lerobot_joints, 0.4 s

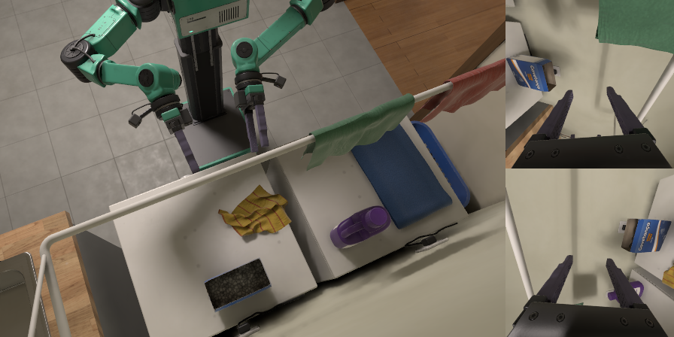R joints 79 64 -63 115 37 -57 -32, 634 -245 1408, 95 5 -30, -30 3 -95, 65. L joints 117 16 -110 95 34 -57 19, 639 -79 1406, 94 -22 -25, 29 16 94, 66. Torso joints 937. Camera 948 -281 2245, -29 18 -94, 40 92 6
{"right_j1.pos": 79.0, "right_j2.pos": 64.2, "right_j3.pos": -63.3, "right_j4.pos": 114.6, "right_j5.pos": 37.2, "right_j6.pos": -57.5, "right_j7.pos": -32.2, "right_grip.pos": 81, "left_j1.pos": 116.7, "left_j2.pos": 15.6, "left_j3.pos": -109.7, "left_j4.pos": 94.6, "left_j5.pos": 34.3, "left_j6.pos": -56.5, "left_j7.pos": 18.5, "left_grip.pos": 82, "t1.pos": 937.2}

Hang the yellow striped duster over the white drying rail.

{"right_j1.pos": 81.3, "right_j2.pos": 63.6, "right_j3.pos": -64.0, "right_j4.pos": 116.9, "right_j5.pos": 52.5, "right_j6.pos": -70.6, "right_j7.pos": -34.8, "right_grip.pos": 76, "left_j1.pos": 117.3, "left_j2.pos": 18.9, "left_j3.pos": -107.0, "left_j4.pos": 101.1, "left_j5.pos": 51.3, "left_j6.pos": -59.5, "left_j7.pos": 18.9, "left_grip.pos": 75, "t1.pos": 937.6}
